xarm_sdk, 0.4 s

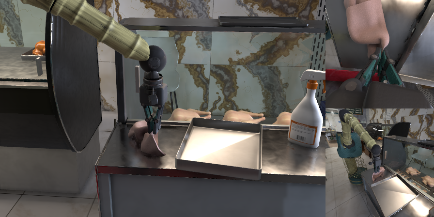R 681 -720 966, 1 0 -100, 56 -83 1, 4. Camera -2 -1589 1493, 59 71 -39, 77 -64 0
arm.set_servo_cartesian([680.5, -720.4, 966.2, 179.4, -0.5, 34.1])
arm.set_gripper_position(29)

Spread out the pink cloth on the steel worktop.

arm.set_servo_cartesian([617.9, -709.6, 1043.5, 180.0, -0.4, 3.5])
arm.set_gripper_position(0)
